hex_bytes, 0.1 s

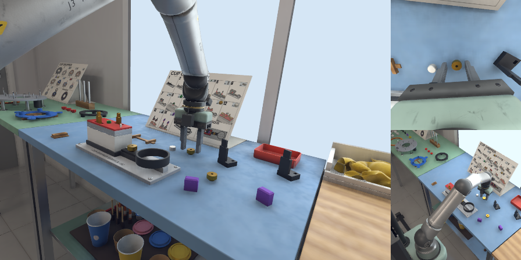R 3 223 644, 0 100 0, 89 0 -45, 44. Base. Camera 246, 2 25 97, 100 -8 0

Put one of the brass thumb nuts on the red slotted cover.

80380280E8008008009AB800800800
